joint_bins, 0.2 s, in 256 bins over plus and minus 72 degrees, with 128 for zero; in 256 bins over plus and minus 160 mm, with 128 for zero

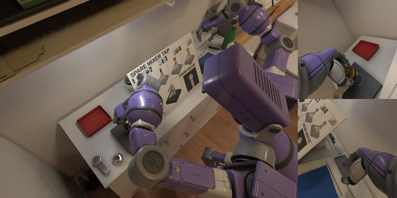R joints 122 99 -62 89 105 -79 -23, 426 -536 157, 0 0 -100, 97 26 0, 38, tips 15 20 124, 24 73 126, 7 74 125, -10 40 66. L joints 148 23 -101 95 77 -104 117, 582 103 122, 0 0 -100, -63 -78 0, 40, tips 13 -18 124, 24 -72 125, 6 -73 125, -10 -43 56. Torso joints 256. Camera 308 401 825, 27 -51 -82, -89 -45 -2

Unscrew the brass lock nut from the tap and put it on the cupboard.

128 128 128 128 128 128 128 102 128 128 128 128 128 128 128 128 128 128 128 128 128 130 129 131 126 131 122 124 128 131 128 128 125 128 128 125 128 128 128 128 128
